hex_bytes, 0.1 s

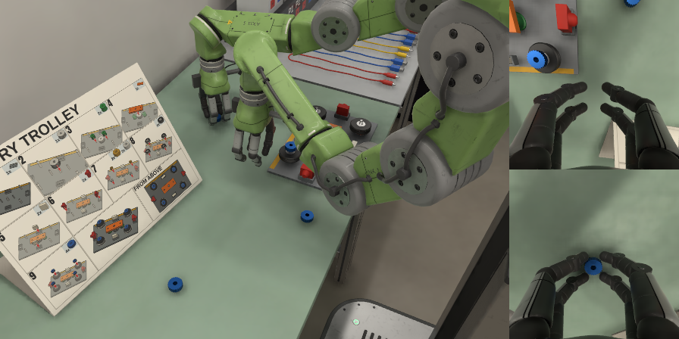R -100 767 1003, 0 100 0, 40 0 -92, 15, tips 19 -15 147, 18 16 147, -18 16 147, -18 -16 146. L 2 701 779, 0 100 0, -42 0 -91, 20, tips 19 18 147, 18 -18 146, -18 -18 147, -18 18 146. Base. Camera 785, 0 69 72, 100 0 0

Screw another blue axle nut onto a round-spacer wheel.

800800800800800800F1580082E8008007DA8018007E2801800818800800800800800800800D5B800800800800800800800800800800800800800800800
